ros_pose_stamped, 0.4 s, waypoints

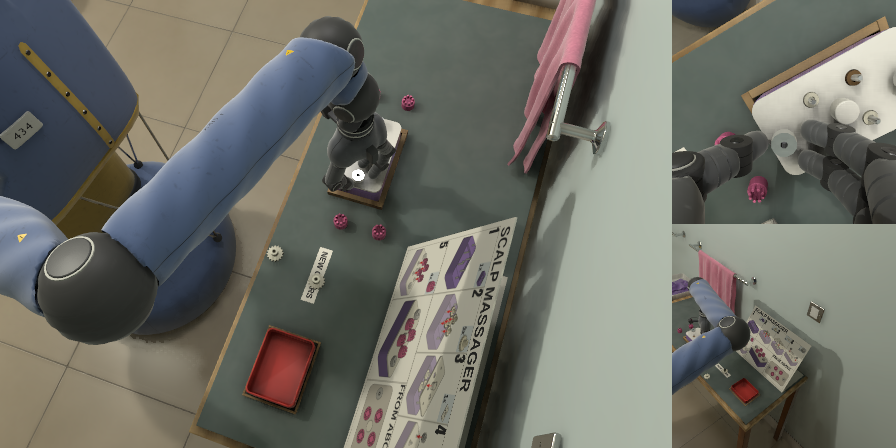R 681 204 88, 0 1 -100, 37 93 1, 28, tips 0 -26 177, 15 24 178, -15 24 178. Camera 942 -239 1114, -23 30 -93, 87 48 -5
pose: {position: {x: 0.6812, y: 0.2038, z: 0.0884}, orientation: {x: -0.189, y: -0.982, z: -0.006, w: 0.003}}
gripper: {position: 0.0280}
thumb: {thumb_x: 0.0000, thumb_y: -0.0261, thumb_z: 0.1769}
index: {index_x: 0.0152, index_y: 0.0244, index_z: 0.1781}
middle: {middle_x: -0.0152, middle_y: 0.0243, middle_z: 0.1779}

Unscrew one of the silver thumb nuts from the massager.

pose: {position: {x: 0.6815, y: 0.2032, z: 0.0879}, orientation: {x: -0.456, y: -0.890, z: -0.006, w: 0.003}}
gripper: {position: 0.0284}
thumb: {thumb_x: 0.0000, thumb_y: -0.0269, thumb_z: 0.1769}
index: {index_x: 0.0152, index_y: 0.0241, index_z: 0.1780}
middle: {middle_x: -0.0152, middle_y: 0.0244, middle_z: 0.1778}
